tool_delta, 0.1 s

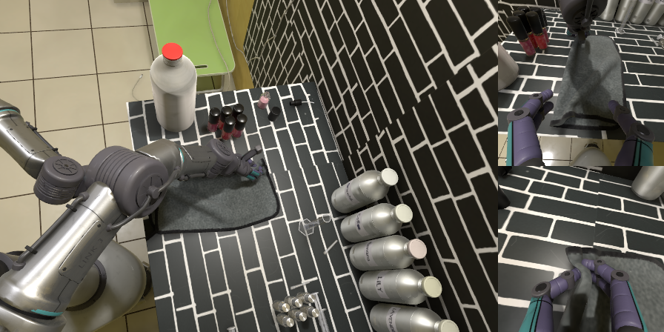R 156 725 263, 67 72 18, 43 -18 -88, 0, tips 0 -3 91, 8 6 94, -8 8 95. L -83 660 189, 77 61 18, 23 0 -97, 60, tips 0 36 96, 8 -35 97, -8 -35 97. Camera 1545, 18 92 34, 98 -19 0

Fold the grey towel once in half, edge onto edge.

R500500500500500500500t500524478i500477485m500473482 L497524515498499499501t500500500i500500500m500500500
